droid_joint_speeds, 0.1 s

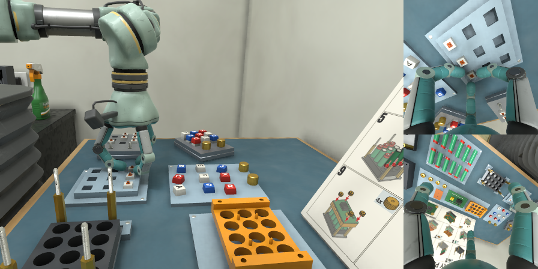R joints 122 53 -90 104 -119 141 91, 419 -293 1076, 0 0 -100, 0 100 0, 142, tips 0 -82 147, 71 41 147, -71 41 147. L joints 93 21 -99 115 -121 98 -115, 405 40 817, 0 0 -100, -100 0 0, 25, tips 0 20 133, 18 -10 133, -18 -10 133. Torso joints 255. Camera 456 -429 1025, 15 95 -28, 99 -15 4

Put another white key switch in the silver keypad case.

[0.00, 0.00, 0.00, 0.00, 0.00, 0.00, 0.00, 0.00, 0.000, 0.000, 0.000, 0.000, 0.000, 0.000, 0.000, 0.000, 0.000, 0.00, 0.00, 0.00, 0.00, 0.00, 0.00, 0.00, 0.84, 0.000, -0.026, 0.000, -0.021, 0.005, 0.000, 0.020, 0.010, 0.000, 0.000]
